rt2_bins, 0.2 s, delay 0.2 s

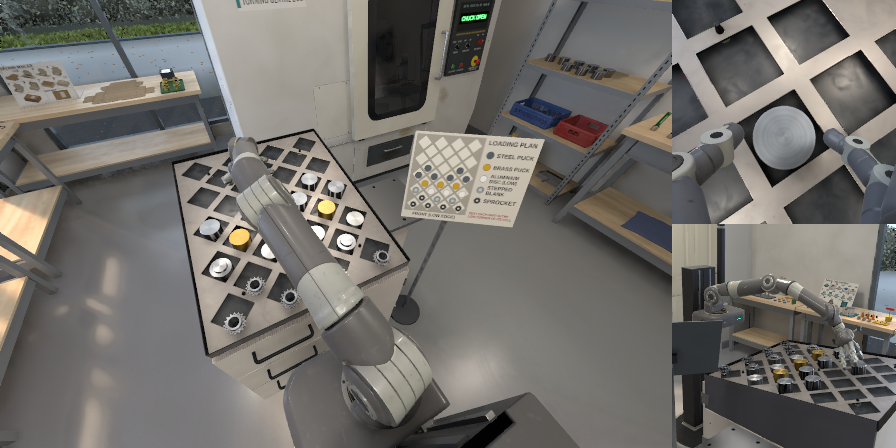R 981 84 133, 62 9 -78, 17 -99 3, 85, tips 0 -55 176, 30 125 157, 0 53 178, -30 125 156. Base. Head -27 48. Camera 10 121 798, 60 -31 -74, -45 -89 0

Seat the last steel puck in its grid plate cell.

0 128 128 123 128 128 128 112 128 128 128 128 128 128 128 128 128 128 128 128 128 128 128 128 128
